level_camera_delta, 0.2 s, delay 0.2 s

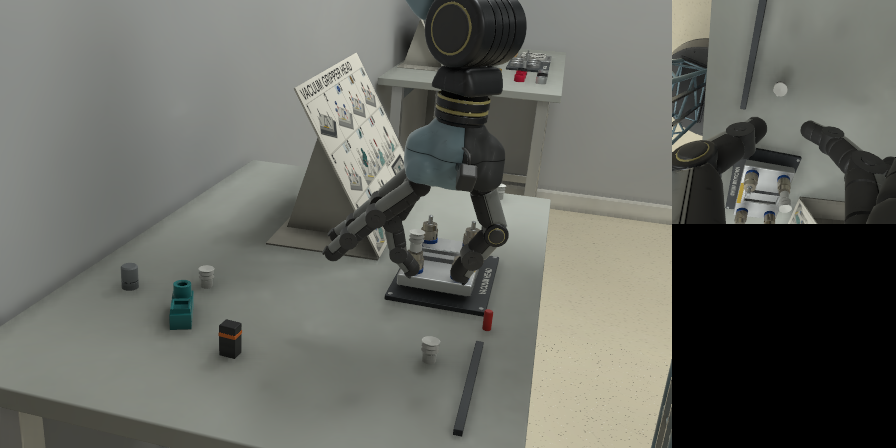R 139 364 846, -6 100 1, -100 -6 6, 37, tips 0 -31 176, 30 124 157, 0 29 178, -30 122 160. Base. Camera 488, 2 35 93, 100 -5 0

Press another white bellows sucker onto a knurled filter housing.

R501547477499496500500t500500500i500500500m500500500r500503497 B500500500
